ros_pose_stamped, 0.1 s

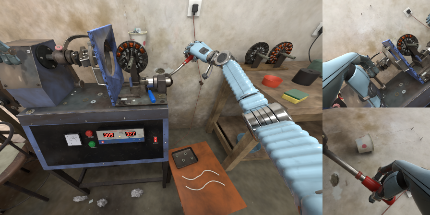R 879 -238 1009, 71 -17 -68, 62 60 50, 12, tips 17 74 127, 26 101 129, 6 103 129, -11 111 123, -28 112 106. L 434 337 1123, 32 -2 -95, -94 8 -32, 93, tips 16 -33 128, 25 -142 127, 6 -142 127, -11 -143 122, -28 -145 107. Camera 179 -5 1226, 76 -6 -65, -7 -100 0
right_pose: {position: {x: 0.8793, y: -0.2385, z: 1.0092}, orientation: {x: 0.434, y: 0.809, z: 0.101, w: 0.384}}
right_gripper: {position: 0.0117}
right_thumb: {thumb_x: 0.0165, thumb_y: 0.0741, thumb_z: 0.1274}
right_index: {index_x: 0.0262, index_y: 0.1014, index_z: 0.1291}
right_middle: {middle_x: 0.0061, middle_y: 0.1033, middle_z: 0.1294}
right_ring: {ring_x: -0.0113, ring_y: 0.1110, ring_z: 0.1230}
right_little: {little_x: -0.0282, little_y: 0.1120, little_z: 0.1059}
left_pose: {position: {x: 0.4339, y: 0.3374, z: 1.1229}, orientation: {x: -0.666, y: 0.728, z: -0.119, w: 0.111}}
left_gripper: {position: 0.0930}
left_thumb: {thumb_x: 0.0162, thumb_y: -0.0328, thumb_z: 0.1280}
left_index: {index_x: 0.0248, index_y: -0.1422, index_z: 0.1274}
left_middle: {middle_x: 0.0064, middle_y: -0.1424, middle_z: 0.1272}
left_ring: {ring_x: -0.0113, ring_y: -0.1429, ring_z: 0.1224}
left_little: {little_x: -0.0277, little_y: -0.1447, little_z: 0.1069}

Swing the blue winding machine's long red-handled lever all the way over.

right_pose: {position: {x: 0.8741, y: -0.2404, z: 1.0157}, orientation: {x: 0.432, y: 0.809, z: 0.099, w: 0.385}}
right_gripper: {position: 0.0253}
right_thumb: {thumb_x: 0.0165, thumb_y: 0.0671, thumb_z: 0.1284}
right_index: {index_x: 0.0272, index_y: 0.1134, index_z: 0.1271}
right_middle: {middle_x: 0.0061, middle_y: 0.1123, middle_z: 0.1274}
right_ring: {ring_x: -0.0113, ring_y: 0.1190, ring_z: 0.1230}
right_little: {little_x: -0.0282, little_y: 0.1211, little_z: 0.1069}
left_pose: {position: {x: 0.4533, y: 0.2868, z: 1.1374}, orientation: {x: -0.663, y: 0.732, z: -0.113, w: 0.105}}
left_gripper: {position: 0.0736}
left_thumb: {thumb_x: 0.0162, thumb_y: -0.0428, thumb_z: 0.1270}
left_index: {index_x: 0.0248, index_y: -0.1329, index_z: 0.1274}
left_middle: {middle_x: 0.0064, middle_y: -0.1331, middle_z: 0.1272}
left_ring: {ring_x: -0.0113, ring_y: -0.1336, ring_z: 0.1225}
left_little: {little_x: -0.0277, little_y: -0.1357, little_z: 0.1059}
